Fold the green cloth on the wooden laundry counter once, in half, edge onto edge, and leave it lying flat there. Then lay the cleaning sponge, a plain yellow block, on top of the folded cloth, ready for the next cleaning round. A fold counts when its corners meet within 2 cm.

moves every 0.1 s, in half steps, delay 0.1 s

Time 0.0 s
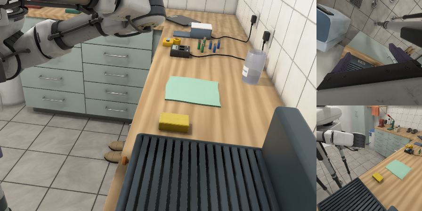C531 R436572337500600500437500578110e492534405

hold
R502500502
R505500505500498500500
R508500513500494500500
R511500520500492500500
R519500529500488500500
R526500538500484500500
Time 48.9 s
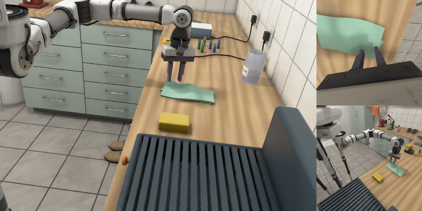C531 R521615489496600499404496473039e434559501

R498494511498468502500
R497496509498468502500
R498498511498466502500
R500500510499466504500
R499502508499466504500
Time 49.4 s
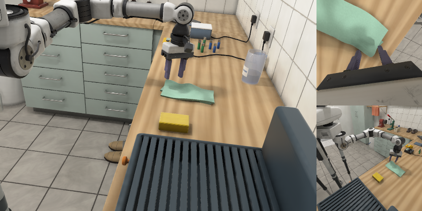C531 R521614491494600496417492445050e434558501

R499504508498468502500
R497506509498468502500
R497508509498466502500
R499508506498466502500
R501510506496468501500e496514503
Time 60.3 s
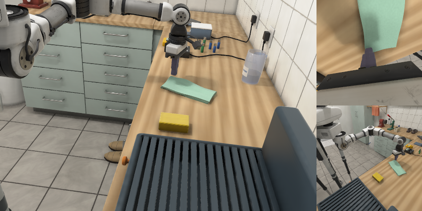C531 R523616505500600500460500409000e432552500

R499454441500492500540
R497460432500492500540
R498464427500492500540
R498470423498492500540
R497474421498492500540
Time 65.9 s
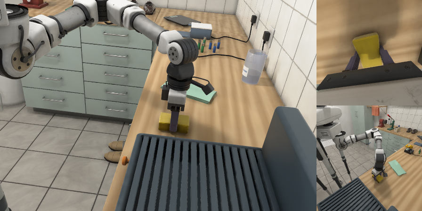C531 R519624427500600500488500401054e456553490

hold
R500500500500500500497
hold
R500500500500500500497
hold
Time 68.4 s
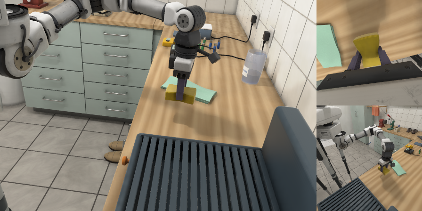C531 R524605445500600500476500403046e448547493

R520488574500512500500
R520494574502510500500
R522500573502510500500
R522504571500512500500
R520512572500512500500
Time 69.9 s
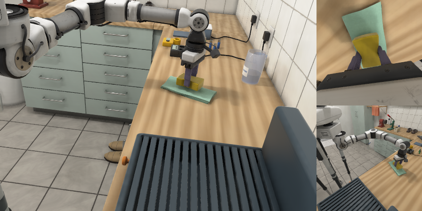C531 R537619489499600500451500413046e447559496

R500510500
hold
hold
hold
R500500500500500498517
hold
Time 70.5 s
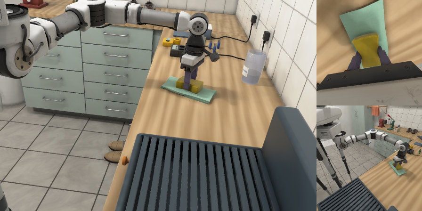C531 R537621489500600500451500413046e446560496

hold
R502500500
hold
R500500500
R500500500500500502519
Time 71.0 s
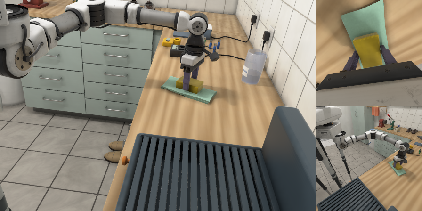C531 R537621489500600500451500413063e446560496

hold
R500500500
hold
hold
R500496500
R500490500
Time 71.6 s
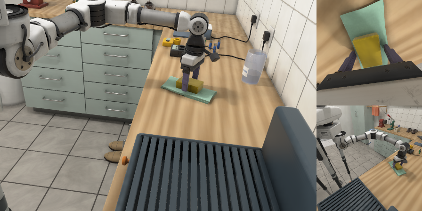C531 R537621489500600500451500413082e447560496

R498478500
R498468498
R497454496
R495442493
R488432488
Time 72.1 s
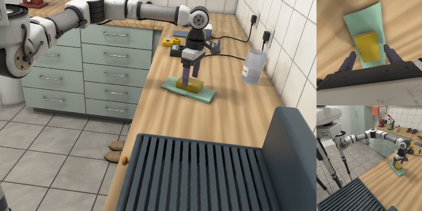C531 R536614488500600500451500413082e446556496

R483426481500500500528
R477426473
R472432466
R467438461
R464444455
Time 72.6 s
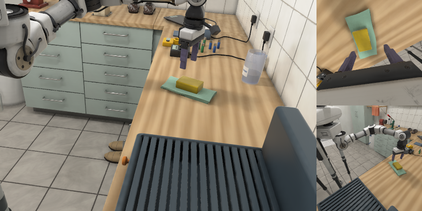C531 R531595483500600501451501413086e442546495

R462452453498500500500
R462460451e476484502
R465470457
R472480464
R480486475
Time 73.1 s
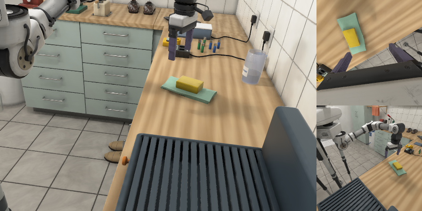C531 R521583470500600500451500413110e436540495

R485492484
R492496491
hold
hold
hold
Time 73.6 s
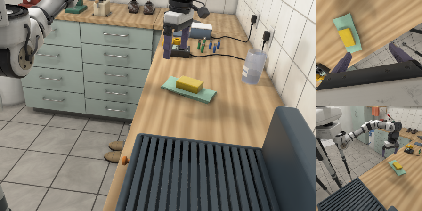C531 R518581466500600500451500413110e434538495

hold
hold
hold
hold
hold
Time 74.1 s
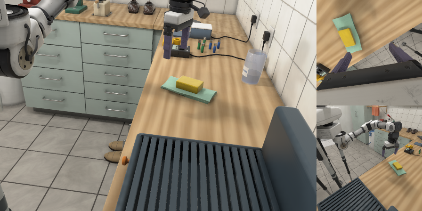C531 R518581466500600500451500413110e434538495

hold
hold
hold
hold
hold
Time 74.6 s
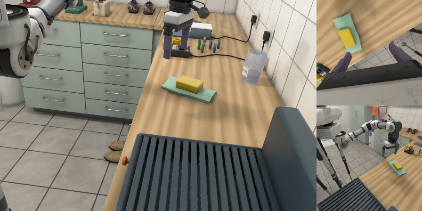C531 R518581466500600500451500413110e434538495

done
